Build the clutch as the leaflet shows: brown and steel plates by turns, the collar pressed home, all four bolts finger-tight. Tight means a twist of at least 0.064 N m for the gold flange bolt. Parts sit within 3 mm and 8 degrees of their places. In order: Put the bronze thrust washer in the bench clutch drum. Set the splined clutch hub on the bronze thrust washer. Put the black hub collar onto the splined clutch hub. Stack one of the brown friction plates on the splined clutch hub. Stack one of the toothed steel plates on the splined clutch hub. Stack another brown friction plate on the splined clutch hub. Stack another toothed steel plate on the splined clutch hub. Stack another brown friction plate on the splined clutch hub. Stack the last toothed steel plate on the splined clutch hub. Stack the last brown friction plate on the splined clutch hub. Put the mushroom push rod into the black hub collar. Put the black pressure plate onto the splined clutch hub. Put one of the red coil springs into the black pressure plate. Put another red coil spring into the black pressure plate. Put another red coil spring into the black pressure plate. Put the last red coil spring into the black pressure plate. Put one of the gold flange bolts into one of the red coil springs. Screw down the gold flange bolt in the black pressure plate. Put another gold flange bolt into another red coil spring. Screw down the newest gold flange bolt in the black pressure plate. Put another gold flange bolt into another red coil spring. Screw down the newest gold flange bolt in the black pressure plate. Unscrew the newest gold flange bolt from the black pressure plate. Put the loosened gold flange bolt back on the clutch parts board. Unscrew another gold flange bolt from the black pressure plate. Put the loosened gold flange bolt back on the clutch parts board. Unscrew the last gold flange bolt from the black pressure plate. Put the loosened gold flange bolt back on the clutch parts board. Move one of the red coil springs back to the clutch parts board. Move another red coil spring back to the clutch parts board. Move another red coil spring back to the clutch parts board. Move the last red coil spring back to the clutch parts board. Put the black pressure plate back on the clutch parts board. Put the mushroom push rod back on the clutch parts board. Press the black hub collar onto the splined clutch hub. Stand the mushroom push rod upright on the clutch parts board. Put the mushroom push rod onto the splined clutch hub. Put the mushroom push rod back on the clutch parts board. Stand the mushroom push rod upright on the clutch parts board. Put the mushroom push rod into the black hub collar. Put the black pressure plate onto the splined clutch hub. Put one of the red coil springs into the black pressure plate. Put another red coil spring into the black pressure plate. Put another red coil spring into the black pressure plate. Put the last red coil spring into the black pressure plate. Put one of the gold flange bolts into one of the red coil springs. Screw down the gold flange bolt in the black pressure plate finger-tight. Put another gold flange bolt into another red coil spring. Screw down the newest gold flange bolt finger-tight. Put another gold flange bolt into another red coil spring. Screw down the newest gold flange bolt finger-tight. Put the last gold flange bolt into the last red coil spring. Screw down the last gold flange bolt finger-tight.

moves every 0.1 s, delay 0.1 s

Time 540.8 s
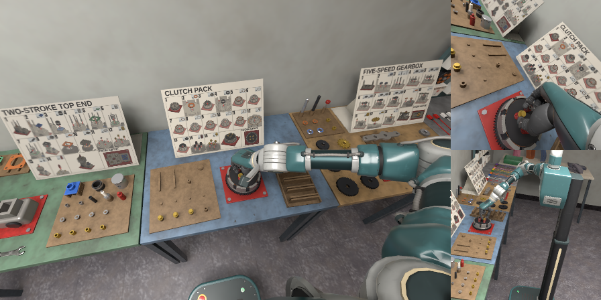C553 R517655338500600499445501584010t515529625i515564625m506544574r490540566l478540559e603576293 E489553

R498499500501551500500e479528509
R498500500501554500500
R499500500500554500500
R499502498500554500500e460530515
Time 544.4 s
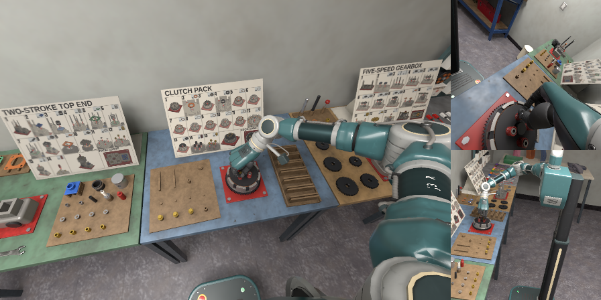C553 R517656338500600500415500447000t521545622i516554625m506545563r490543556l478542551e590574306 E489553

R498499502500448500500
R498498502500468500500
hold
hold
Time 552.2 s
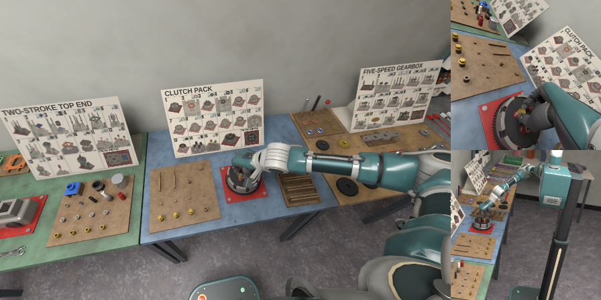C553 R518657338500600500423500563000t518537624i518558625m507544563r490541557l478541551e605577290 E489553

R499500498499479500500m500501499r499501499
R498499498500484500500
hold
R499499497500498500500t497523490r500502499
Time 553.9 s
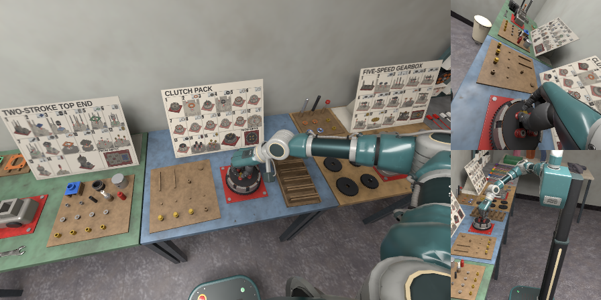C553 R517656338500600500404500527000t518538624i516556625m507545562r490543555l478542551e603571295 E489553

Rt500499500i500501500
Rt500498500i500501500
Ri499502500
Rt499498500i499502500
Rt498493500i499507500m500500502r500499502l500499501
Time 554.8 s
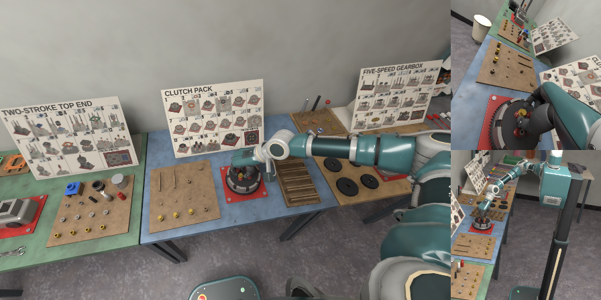C553 R517657338500600500404500527013t516528624i515566625m507544568r490541560l478540555e603571295 E489553

Rt499501500m499500505r500500504l501499504
R499498499l500501503
Rm500500502r500500502l500500502
hold
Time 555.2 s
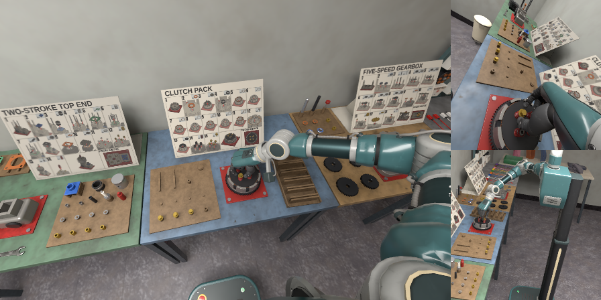C553 R517656338500600500404500527011t515528624i515566625m506544573r490541564l478539559e603571295 E489553

R499500498r500499501
Rr500499501
R499500498500497500500
R499500499500489500500
R499500500500481499500
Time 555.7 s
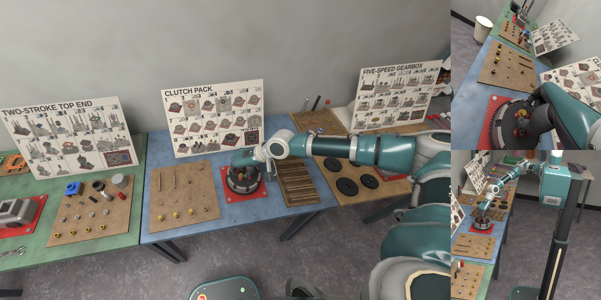C553 R518657338500600500402500520011t515529624i515566625m506543574r490540566l478539560e602572296 E489553

R498499500500478500500
R499499499499477500500
R499500499500477500500
R499500499500480500500
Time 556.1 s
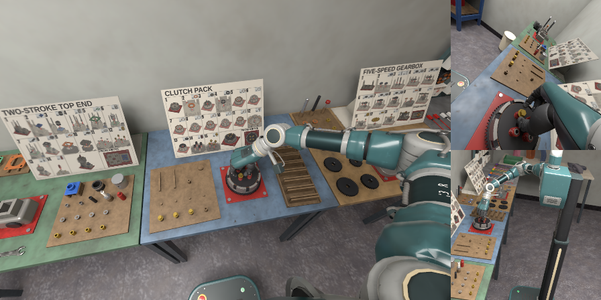C553 R517656339500600500401500486011t515529624i515566625m506543574r490540566l478539560e598575298 E489553

R499499499500488500500
hold
hold
hold
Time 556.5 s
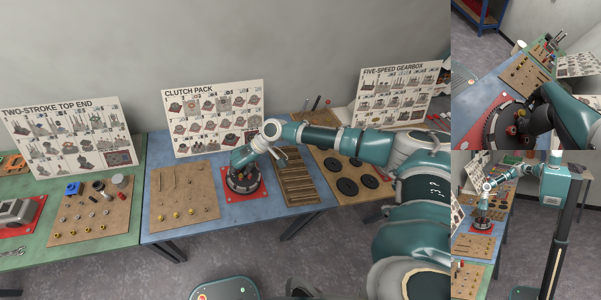C553 R517656339500600500403500476011t515529624i515566625m506543574r490540566l478539560e597576300 E489553

R500500500
hold
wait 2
Rt500505500i500496500
hold
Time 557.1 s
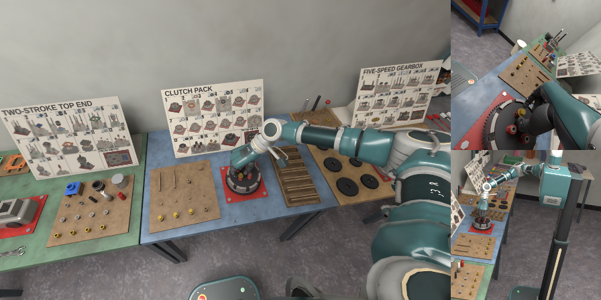C553 R518656339500600500403500476010t515530624i515565625m506543574r490540566l478539560e597576300 E489553

Ri500495500
Rt500504500i500495500
Rt500504500i500495500
Rt500504500i501495500
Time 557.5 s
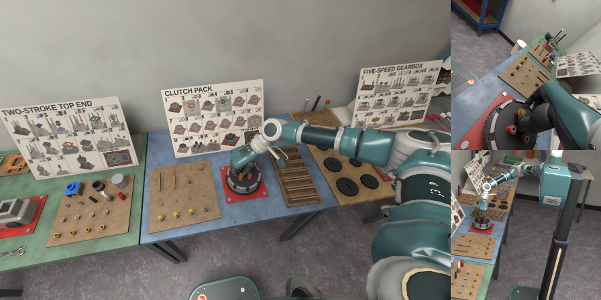C553 R518656339500600500403500476002t515534625i516560626m506544574r490540566l478539560e597576300 E489553

Rt501504499i501495499
Rt501512496i502488495m500500498r500500498l501501498
Rt502519492i503481491m500500497r500500497
Rt502520492i504480491m500500497r500500497l501501497
Rt502521492i504479492m500500497r500500497
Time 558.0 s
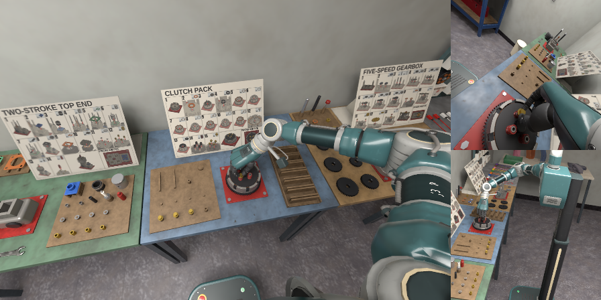C553 R518657339500600500403500476000t516536624i517558625m506544571r490540563l479540558e597576300 E489553

Rt502520492m500500497r500500497l501500498
Ri498480491m500500497r500500497l500500498
Rt503519492m500500497r500500497l500500498
Ri494491495m500500497l500500498
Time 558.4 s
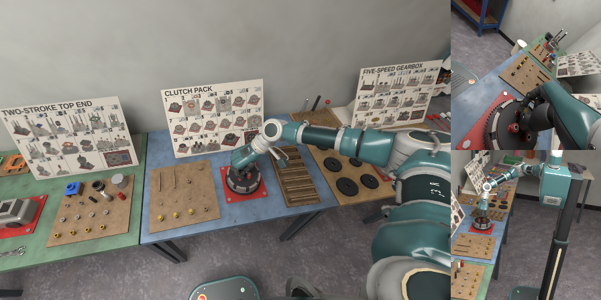C553 R518657339500600500403500476000t513543622i524544621m506544568r490540560l479540555e596576299 E489553

Rt504514494i495496498m500500497r500501497l500501498
Ri497493497m500500497l500501498
Ri500492496l500501498
R499500499500500500500t508515495i501492496m500501498r500501499 B500500500
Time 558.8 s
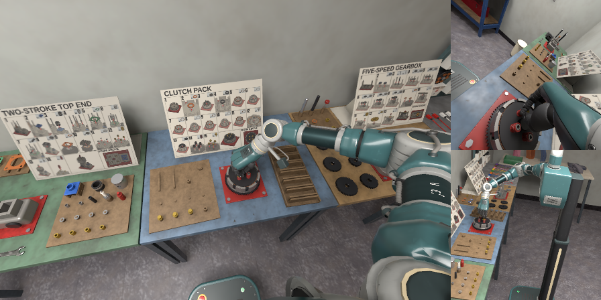C553 R518657339500600499403500476000t509542622i519544621m506544564r490541557l478541552e596576300 E489553

R499500499l500501499
Rr499501499
Rt508515494r499501499
R499499499r499502499
Rt508515494i501492496
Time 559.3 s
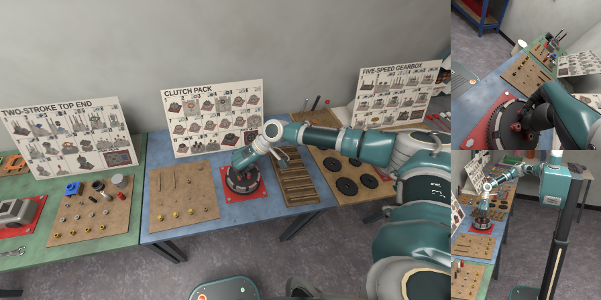C553 R519657338500600499403500476000t508543622i518544621m506545563r490543556l478542551e597576299 E489553

hold
hold
hold
Rt506513495i498495497
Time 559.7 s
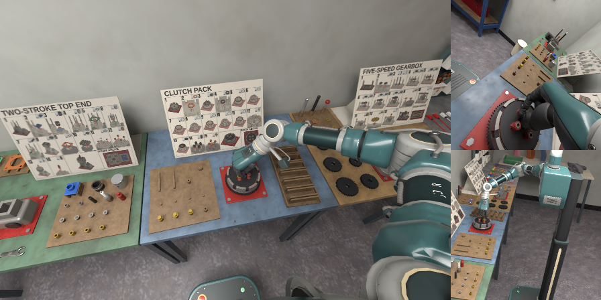C553 R519657338500600499403500476000t511546621i521542621m506545563r489543556l478542551e597576299 E489553

Ri498495497
R498499498t506508497i498497498m500500501r500499501l500499501
Rt505496501i497506502m500499505r501498503
Rt505485503i497517504m500499509r501496507l501497505
Rt506484503i496521504m500501507r500499506l501499505
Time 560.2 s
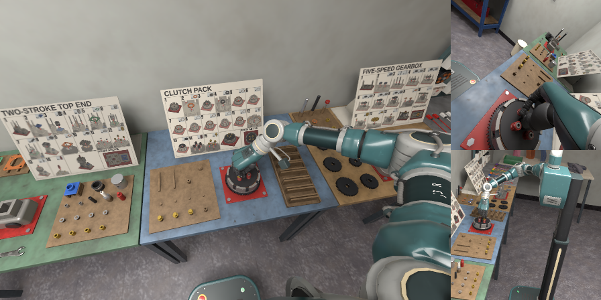C553 R519657338500600499403500476000t509542621i519545621m506544568r490541559l478540553e597576299 E489553

Rm500500506r500500504l501499504
Ri497519505r500500502
Ri496519504r500500502l500500502
Rt500496501i496521504r500500502l500500502
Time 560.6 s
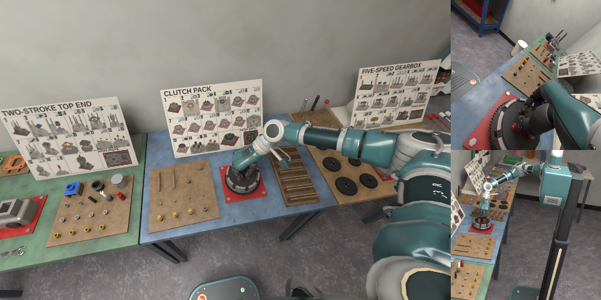C553 R519657338500600499403500476002t515531624i517553622m506544574r490540564l479539557e597576299 E489553

Ri495523504r500500502
Rt500495501i495525504l500500501
Rt500494501i494527504
Rt500494501i494528504
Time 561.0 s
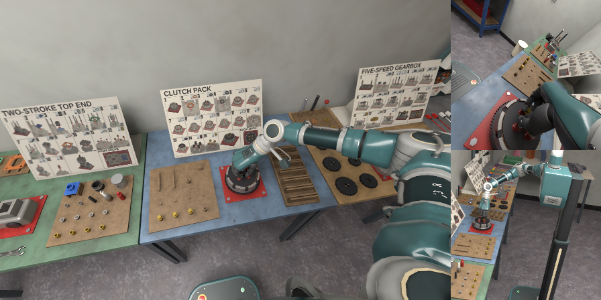C553 R519657338500600499403500476007t515530624i516559623m506544574r490540566l478539559e597576300 E489553

Rt500499500i498511501
Rt500501500i501490500
Rt500502500i502485499
Ri502487499
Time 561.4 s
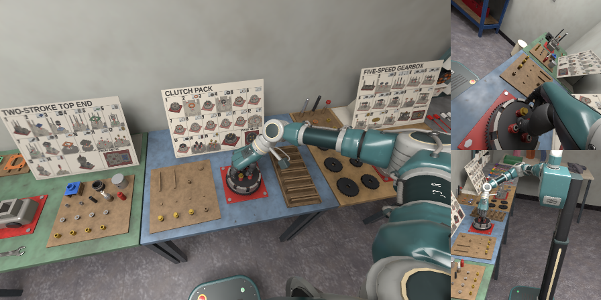C553 R519657338500600499403500476015t515527625i514572626m506544574r490540566l478539559e597576299 E489553

hold
R496499499t500502499i501495499
R492498498t500507498i501491498m500500499r500500499l501500499
R492497496501501500500t500507498i501491498m500500498r500500498l501500498
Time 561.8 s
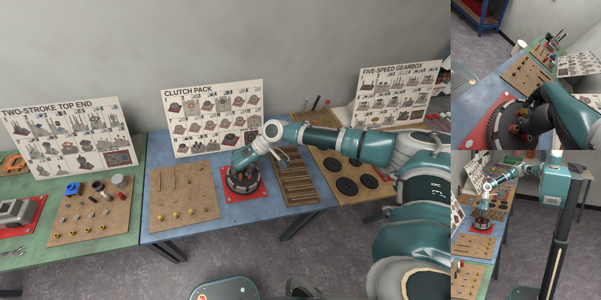C553 R518657338500600499403500476010t515530624i516564625m506544574r490540566l478539559e597576299 E489553

R495498494t501507498i501493498m500500497r500500497
R497499492t501507499i501495499m500500497l500500498
R496499492t501508498i501496498m500500497r500501498l500500498
R496499493t499495502i498507502m500499503r500500502l500500502
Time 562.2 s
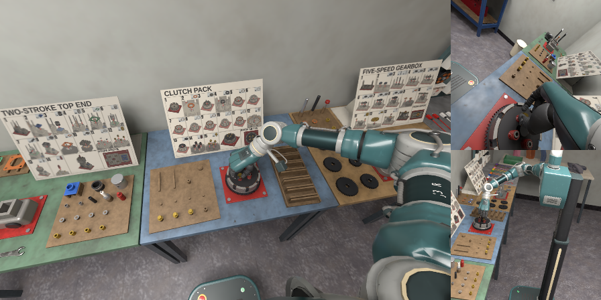C553 R516656335500600500403500477000t516537622i517555623m506544570r490540563l479539556e597575299 E489553

R497499493t498491503l500499502
R497499493500501500500l500500502
R497499492t500497500m500501502r500500502l500500502
R497500492t500500499m500501501l500500501
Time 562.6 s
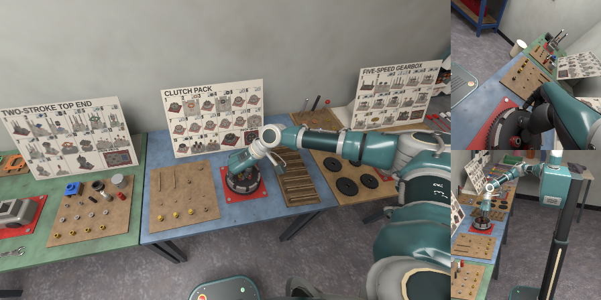C553 R515656333500600500402500478009t515529625i515562625m506543574r490540565l479539559e598575298 E489553

R498500493i500501500
R497499493500501500500
R497499492
R497499492
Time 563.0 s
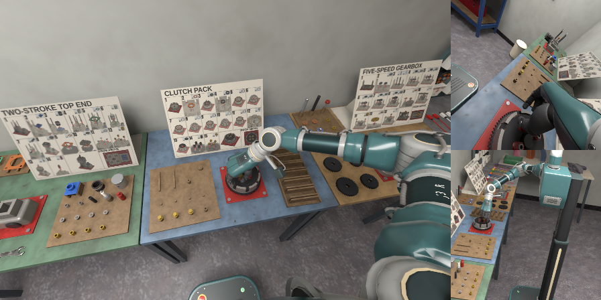C553 R514656330500600500402500479009t515530624i515563625m506544575r490540566l478539559e599575298 E489553

R497499493501500500500
R497499493
R497499493500501500500
R497499493
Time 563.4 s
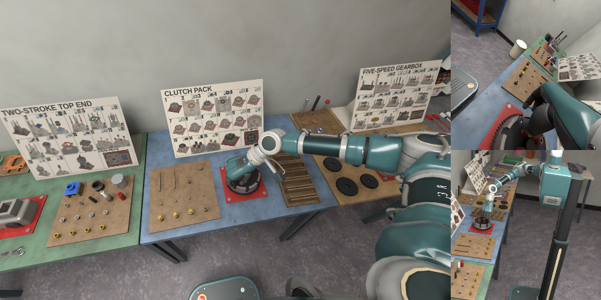C553 R513656328500600500402500479009t515530624i515563625m506544575r490540566l478539559e600575297 E489553

R497499493
R497499494
hold
hold
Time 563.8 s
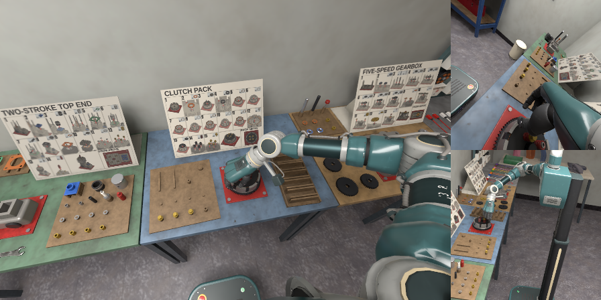C553 R512656326500600500402500480009t515530624i515563625m506544575r490540566l478539559e600575297 E489553

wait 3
R499500500
hold
hold
R501493504
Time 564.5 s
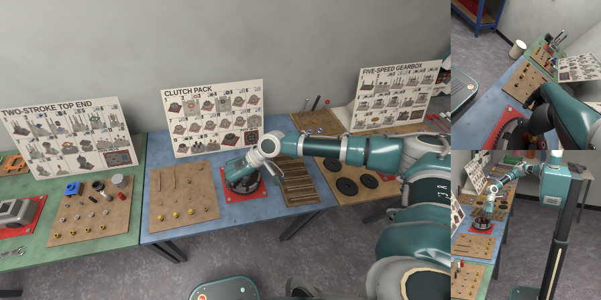C553 R512656326500600500402500480009t515530624i515563625m506544575r490540566l478539559e600575297 E489553

R504488510
R506491516
R507497519e497497504
R507499521
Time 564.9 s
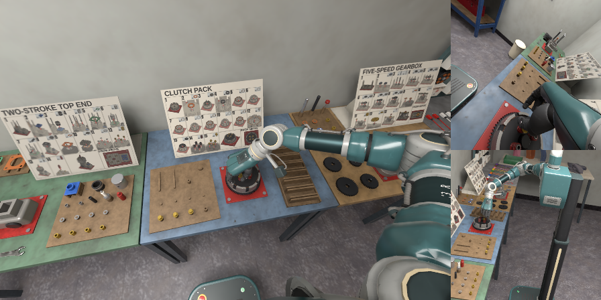C553 R515653333500600500402500480009t515530624i515563625m506544575r490540566l478539559e599574298 E489553

R507499520500501499500
R504500511
hold
hold
